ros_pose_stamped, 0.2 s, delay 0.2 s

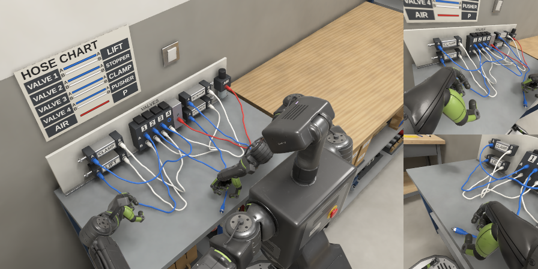R 276 50 45, -22 38 -90, 86 51 0, 14, tips 17 26 106, 17 68 107, 7 43 74, -10 40 66, -21 39 59. L 359 345 180, -17 -65 -74, -97 25 0, 14, tips 17 -26 106, 17 -68 108, 6 -43 74, -10 -40 66, -22 -39 60. Base. Camera -284 616 1147, 55 -46 -70, -67 -74 -4
right_pose: {position: {x: 0.2764, y: 0.0499, z: 0.0451}, orientation: {x: -0.482, y: -0.847, z: -0.111, w: 0.195}}
right_gripper: {position: 0.0143}
right_thumb: {thumb_x: 0.0175, thumb_y: 0.0263, thumb_z: 0.1063}
right_index: {index_x: 0.0173, index_y: 0.0681, index_z: 0.1075}
right_middle: {middle_x: 0.0066, middle_y: 0.0432, middle_z: 0.0737}
right_ring: {ring_x: -0.0097, ring_y: 0.0399, ring_z: 0.0659}
right_little: {little_x: -0.0215, little_y: 0.0388, little_z: 0.0594}
left_pose: {position: {x: 0.3594, y: 0.3448, z: 0.1796}, orientation: {x: 0.568, y: -0.739, z: 0.222, w: 0.285}}
left_gripper: {position: 0.0144}
left_thumb: {thumb_x: 0.0171, thumb_y: -0.0260, thumb_z: 0.1061}
left_index: {index_x: 0.0174, index_y: -0.0676, index_z: 0.1078}
left_middle: {middle_x: 0.0065, middle_y: -0.0431, middle_z: 0.0743}
left_ring: {ring_x: -0.0100, ring_y: -0.0402, ring_z: 0.0661}
left_little: {little_x: -0.0217, little_y: -0.0394, little_z: 0.0598}
base: {forward: 0.0000, left: 0.0000, turn_left: 0.000}

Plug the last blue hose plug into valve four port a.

right_pose: {position: {x: 0.2744, y: 0.0573, z: 0.0356}, orientation: {x: -0.483, y: -0.846, z: -0.111, w: 0.196}}
right_index: {index_x: 0.0173, index_y: 0.0679, index_z: 0.1074}
right_middle: {middle_x: 0.0066, middle_y: 0.0439, middle_z: 0.0730}
right_ring: {ring_x: -0.0097, ring_y: 0.0398, ring_z: 0.0659}
right_little: {little_x: -0.0213, little_y: 0.0388, little_z: 0.0594}
left_pose: {position: {x: 0.3593, y: 0.3448, z: 0.1797}, orientation: {x: 0.569, y: -0.739, z: 0.222, w: 0.285}}
left_gripper: {position: 0.0145}
left_thumb: {thumb_x: 0.0170, thumb_y: -0.0258, thumb_z: 0.1062}
left_index: {index_x: 0.0169, index_y: -0.0678, index_z: 0.1071}
left_middle: {middle_x: 0.0065, middle_y: -0.0431, middle_z: 0.0744}
left_little: {little_x: -0.0215, little_y: -0.0394, little_z: 0.0599}
base: {forward: 0.0002, left: 0.0001, turn_left: 0.000}
